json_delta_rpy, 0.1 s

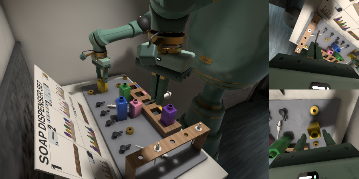R 479 -338 96, 0 0 -100, 21 -98 0, 56. L 489 141 282, 0 1 -100, 34 -94 -1, 3. Base. Camera 687 368 493, -42 -73 -54, -88 48 4

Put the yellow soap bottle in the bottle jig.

{"right": {"position": {"x": 0.3, "y": -0.5, "z": -6.5}}, "left": {"grip": 0.00}}
